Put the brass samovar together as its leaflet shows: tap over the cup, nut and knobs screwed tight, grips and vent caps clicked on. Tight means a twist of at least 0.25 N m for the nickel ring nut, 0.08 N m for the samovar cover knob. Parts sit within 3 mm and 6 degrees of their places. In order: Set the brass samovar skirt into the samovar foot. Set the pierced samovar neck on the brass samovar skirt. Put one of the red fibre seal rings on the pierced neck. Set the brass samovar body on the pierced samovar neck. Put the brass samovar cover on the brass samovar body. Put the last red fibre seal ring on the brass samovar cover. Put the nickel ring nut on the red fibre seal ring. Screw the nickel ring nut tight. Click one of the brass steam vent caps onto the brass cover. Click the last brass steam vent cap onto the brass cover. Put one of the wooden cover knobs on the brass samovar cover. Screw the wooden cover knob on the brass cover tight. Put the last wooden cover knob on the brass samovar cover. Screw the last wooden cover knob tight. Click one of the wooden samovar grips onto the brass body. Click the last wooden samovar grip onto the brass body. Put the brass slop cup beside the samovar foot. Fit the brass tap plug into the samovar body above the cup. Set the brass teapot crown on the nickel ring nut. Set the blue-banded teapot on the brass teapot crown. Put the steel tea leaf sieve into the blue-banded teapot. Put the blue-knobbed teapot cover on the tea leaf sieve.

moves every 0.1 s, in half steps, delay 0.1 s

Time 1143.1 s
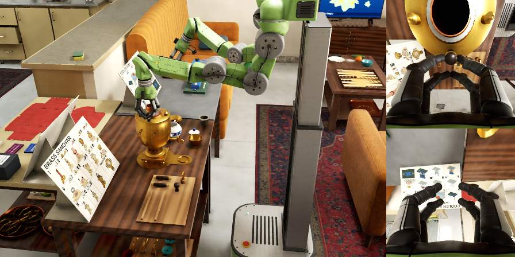C529 R465693798449585510481500402030t518477647i518523646m482523647r482477646e560666747 L443703647500600499593500464019t518518647i518483647m482493642r482506642e525645634

L495498507500606500500
L495498509500606500500
L500498512502604500500
L502498514502604502500
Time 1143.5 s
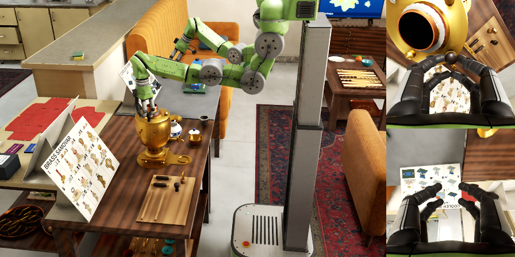C529 R465693798449585510481500402030t518477647i518523646m482523647r482477646e561666747 L441703649500600500540500408019t518518647i518483647m482493642r482506642e522647635

L504498513500606502500
L508498513500598500500t500491497i499512496m500502499r500498499
L510498509500562500500t500497499i500504499m500501500r500499500
Lt500501500i500500499m500499500r500501500
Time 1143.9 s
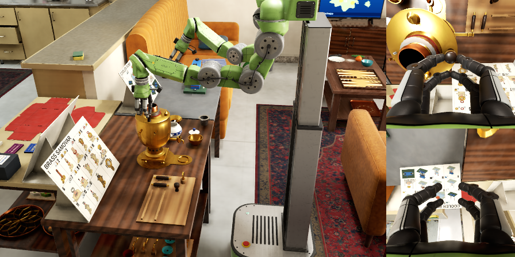C529 R465693798449585510481500402030t518477647i518523646m482523647r482477646e560666747 L440702652500600500475500403020t518517647i518482648m482493642r482506642e521650636

Lt500502500i500499499r500501500
Lt500502500i500498499m500498500r500502500
Lt500503500i500497499m500497500r500503500
L510502498500500500500t500504500i500495500m500493501r500508501
Li500494500m500490503r500510503
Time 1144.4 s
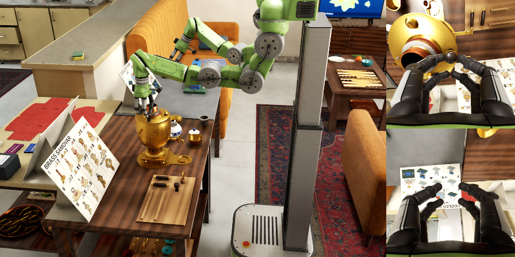C529 R465693798449585510481500402030t518477647i518523646m482523647r482477646e560666747 L440702652499600500474500404024t518521647i518481647m482490643r482509643e521650636

Lt500501500i500494500m500490503r500510503
Li500493500m500492503r500508503
hold
L510498500i500493501m500497501r500503501
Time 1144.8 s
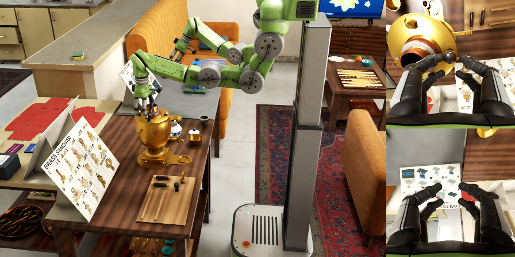C529 R465693798449585510481500402030t518477647i518523646m482523647r482477646e560666747 L440702652499600500473500404027t518523647i518480646m482479646r482521646e521650636

L510494500500492500500i500492501
L507494495500452500500
L508496487500412500500
L509500482500394500500
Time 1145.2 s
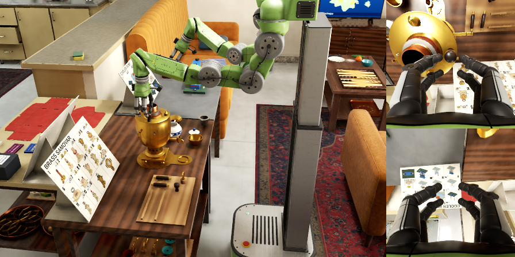C529 R465693798449585510481500402030t518477647i518523646m482523647r482477646e560666747 L440701651500600500497500400031t518523647i518476646m482478647r482522647e522647635

L511500482500390500500
L515498483500390502500i500502500
L517496483500392502500i500504500
L520494486500392502500i500504500
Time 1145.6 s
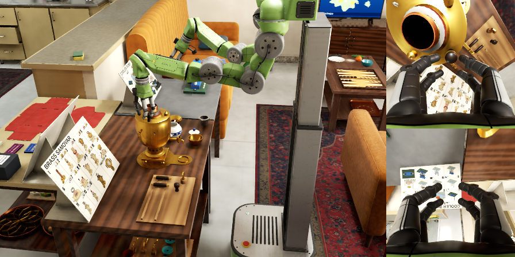C529 R465693798449585510481500402030t518477647i518523646m482523647r482477646e560666747 L442702648500600500571499430034t518523647i518473647m482477647r482522647e524643634

L519490491501390504500i500503500
L519490495501390504500
L518490497500392502500
L518490501500392502500
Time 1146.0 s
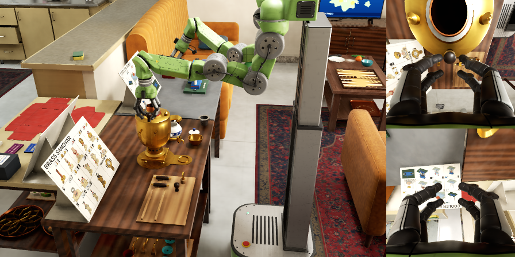C529 R465693798449585510481500402030t518477647i518523646m482523647r482477646e560666747 L445702646501600499600499505030t518523647i518477647m482477647r482522647e527640633

L519490505501392504500
L518492509501392504500
L516492510500392502500
L514494512500390502500
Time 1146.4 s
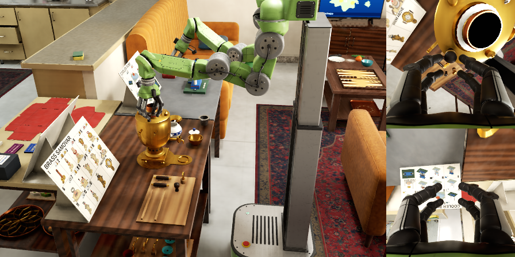C529 R465693798449585510481500402030t518477647i518523646m482523647r482477646e560666747 L448702648501600500565500576030t518523647i518477647m482477647r482522647e530640634

L512496512500398502500t500496500i500503500m500503500r500497500
L509502507500436502500t500494500i500505500m500505500r500495500
L506508501t500494500i500505500m500505500r500495500
L506508499t500494500i500505500m500505500r500495500
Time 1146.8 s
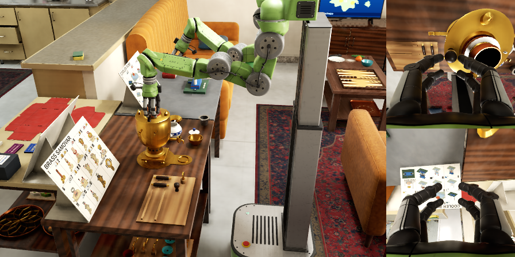C529 R465693798449585510481500402030t518477647i518523646m482523647r482477646e560666747 L449702651500600500511500599023t518519647i518480647m482481647r482519647e531640634

L508506497t500498499i500502499m500502499r500498499
Lt500495498i500508497m500506498r500494498
Lt500491496i500514495m500511496r500489496
Lt500489495i500516494m500512495r500488495
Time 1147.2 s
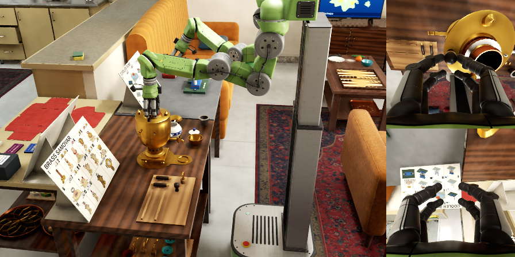C529 R465693798449585510481500402030t518477647i518523646m482523647r482477646e560666747 L449703651500600500511500599020t518518647i518481646m482486645r482514645e531641634

hold
Lt500488496i500516494m500505498r500495498
hold
L508498497500506502500
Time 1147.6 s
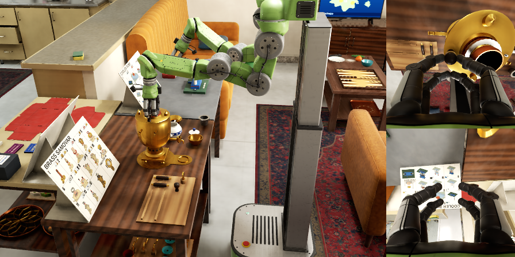C529 R465693798449585510481500402030t518477647i518523646m482523647r482477646e560666747 L449703651500600500511500599019t518517647i518482646m482493643r482506643e531641634

L505500491500544500500
L501500484500586500500
L499500482500606502500
L497500484500608502500
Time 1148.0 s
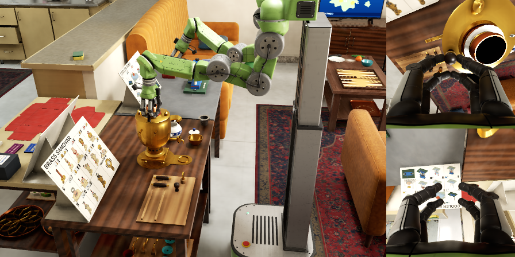C529 R465693798449585510481500402030t518477647i518523646m482523647r482477646e560666747 L448703648500600499561501580019t518517647i518482646m482493643r482506643e530643634

L494502487500608500500
L492500489500610500500
L491500493500610500500
L491500495500608502500
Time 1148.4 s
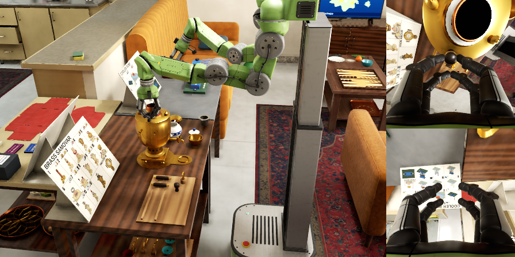C529 R465693798449585510481500402030t518477647i518523646m482523647r482477646e560666747 L445703647500600499600500509019t518517647i518482646m482493643r482506643e527646633

L492500499500608502500
L492500503500608500500
L493500507500608500500
L495500509502608502500
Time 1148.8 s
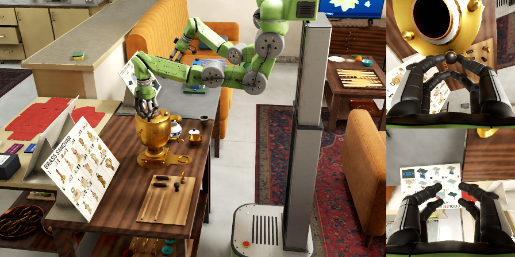C529 R465693798449585510481500402030t518477647i518523646m482523647r482477646e560666747 L442703648500600500575500434019t519517647i518482646m482493643r482506643e523649634

L498500511502610502500
L502500514500610500500
L507500515500608500500
L508498513500600500500t500491497i500512496m500503499r500497499
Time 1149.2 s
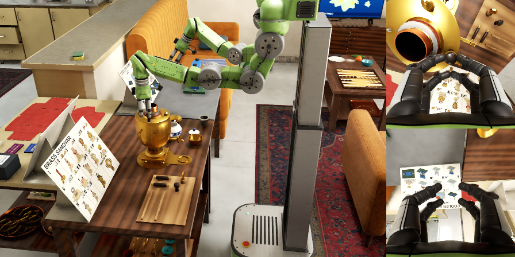C529 R465693798449585510481500402030t518477647i518523646m482523647r482477646e560666747 L440703651500600500502500400019t519517647i518482647m482493643r482506643e521652635

L510498509500564500500t500497499i500504499m500501500r500499500
L511500502t500501500i500500499m500499500r500501500
Lt500502500i500499499m500499500r500501500
Lt500502500i500498499m500498500r500502500
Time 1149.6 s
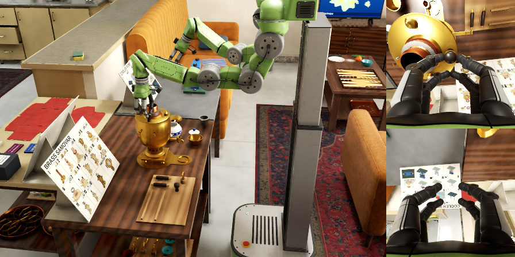C529 R465693798449585510481500402030t518477647i518523646m482523647r482477646e560666747 L440702652500600500473500404022t519518647i518481647m482492643r482507643e521652636

Lt500503500i500497500m500497500r500503500
Lt500505500i500494500m500492501r500508501
Li500493500m500490502r500511502e459524507
Lt500502500i500492500m500490503r500510503e459526507
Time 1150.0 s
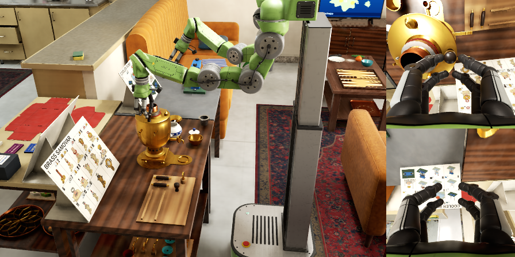C529 R465693798449585510481500402030t518477647i518523646m482523647r482477646e560666747 L440702652500600500474500404028t519523647i518479646m482486644r482514644e521652636

Li500492500m500493502r500507502e459526507
Li500492500m500495501r500505501e459526507
L511496502i500491501m500497501r500503501
L511492502500492500500
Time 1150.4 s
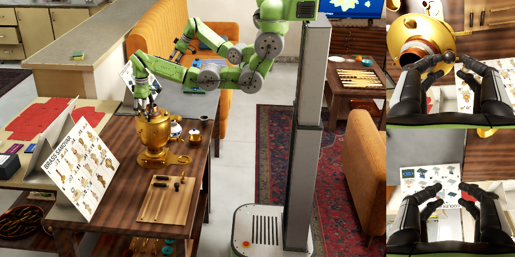C529 R465693797449585510481500402030t518477647i518523646m482523647r482477646e560666747 L440702651500600500474500404031t519524647i518477646m482478646r482522646e521652636

L510494496500454500500i500491501
L508498488500412500500i500493501
L509502482500394500500i500494501
L513504482500390500500i500496501
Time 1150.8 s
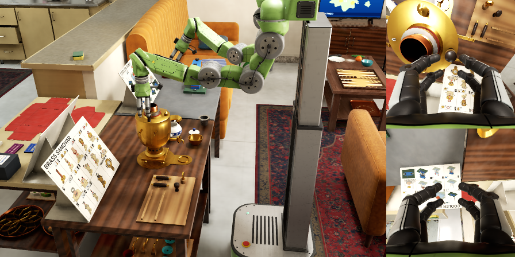C529 R465693798449585510481500402030t518477647i518523646m482523647r482477646e560666747 L440701650500600500527500404038t519524647i518470647m482477647r482523647e522649635

L517502483500390500500i500502500
L520500485500390500500i500507500
L522500486500390502500i500508500
L523498490500392502500
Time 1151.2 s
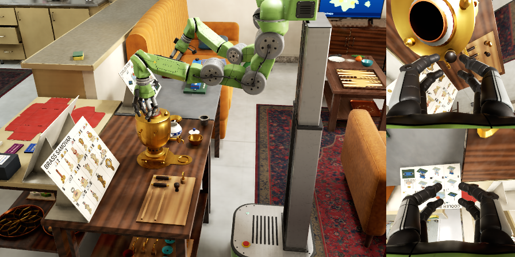C529 R465693798449585510481500402030t518477647i518523646m482523647r482477646e561666747 L443701647500600500589500455033t519524647i518474647m482477647r482523647e525645634

L521498494500392502500
L522496498500390502500
L521496503500390502500
L521498505502392502500
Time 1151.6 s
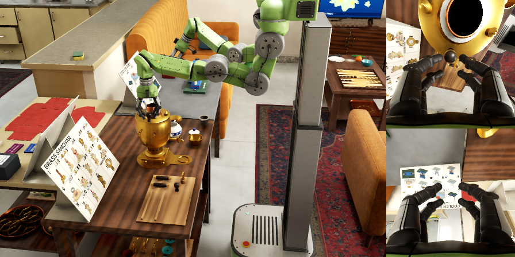C529 R465693798449585510481500402030t518477647i518523646m482523647r482477646e560666747 L446702647500600499594500535031t519524647i518477647m482477647r482523647e529641633

L519494507500392502500
L518494509500392502500
L514496512500392502500
L510498512502398502500t500496500i500504500m500503500r500497500
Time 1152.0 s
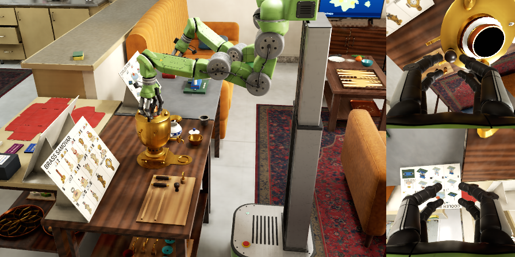C529 R465693798449585510481500402030t518477647i518523646m482523647r482477646e560666747 L449701649500600499539501592031t519524647i518477647m482477647r482523647e531640634

L507504507502436502500t500493500i500506500m500505500r500495500
L506508501500478500500i500506500m500505500r500495500
L508508499500496500500t500494500i500506500m500505500r500495500
L508506497t500497499i500502499m500501500r500499500
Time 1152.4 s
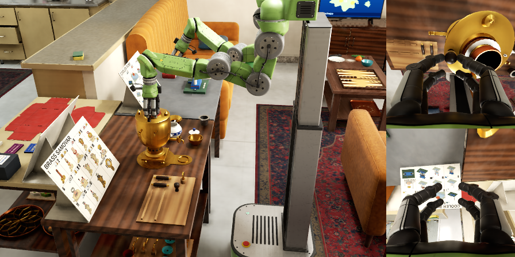C529 R465693798449585510481500402030t518477647i518523646m482523647r482477646e560666747 L449702651501600500510500599021t519518648i518481648m482482647r482518647e531640634

Lt500494498i500509497m500506498r500494498
L508502497t500490496i500514495m500511496r500489496
Lt500488495i500517493m500513494r500487494
Lm500509496r500491496
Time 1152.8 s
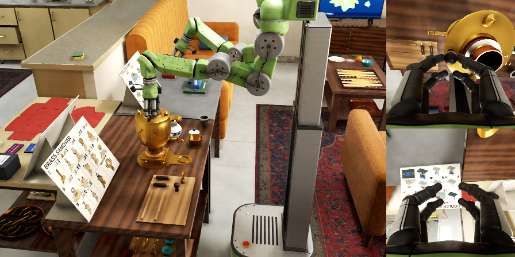C529 R465693798449585510481500402030t518477647i518523646m482523647r482477646e560666747 L449703651500600500510500599019t519517647i518482647m482492643r482508643e531641634

Lm500504498
Li500516494r500497499
L505498495500508502500
L505500491500546500500
L502500486500586500500
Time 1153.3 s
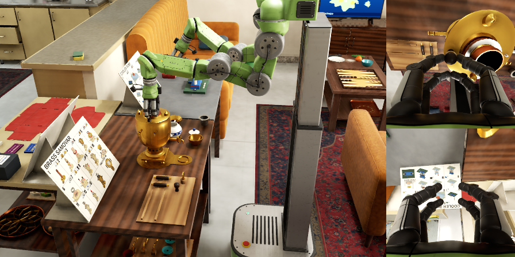C529 R465693798449585510481500402030t518477647i518523646m482523647r482477646e560666747 L449703650500600500517500598019t519517647i518482647m482493642r482507642e530641634

L499500482500606502500
L497500484500610502500
L494500487500610500500
L492500489500608500500
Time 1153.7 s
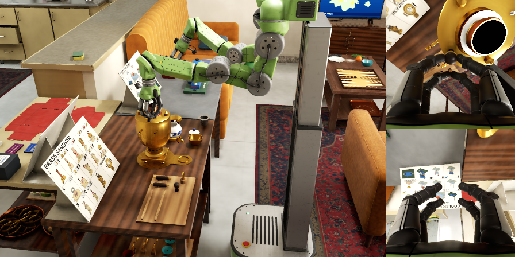C529 R465693798449585510481500402030t518477647i518523646m482523647r482477646e560666747 L447703647500600499582500557019t519517647i518482647m482493642r482507642e529645633

L491500493500608502500
L491500497500608502500
L492500499500608500500
L492500503500608500500
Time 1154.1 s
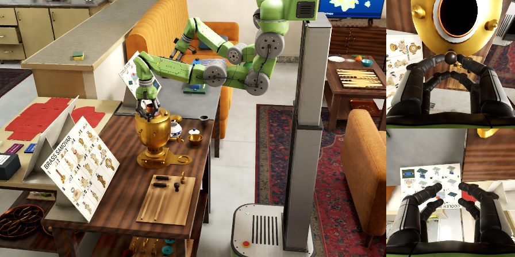C529 R465693798449585510481500402030t518477647i518523646m482523647r482477646e560666747 L444703647499600500598501479019t519517647i518482647m482493642r482507642e525648633

L493498507500608502500
L495498509500610502500
L500498512500610500500
L502498514500608500500
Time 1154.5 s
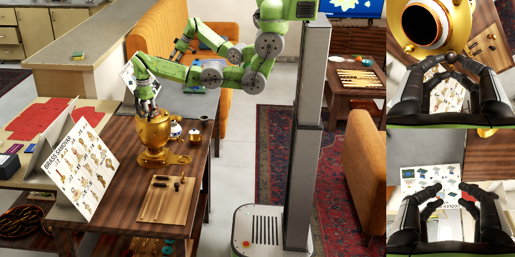C529 R465693798449585510481500402030t518477647i518523646m482523647r482477646e561666747 L441703649499600500550500414019t519517647i518482647m482493642r482507642e522650635

L506498513500608500500
L508498513500600500500t499491497i500512496m500502500r500498500
L510498509500564500500t500497499i500504499m500501500r500499500
Lt500502500i500500499m500499500r500501500
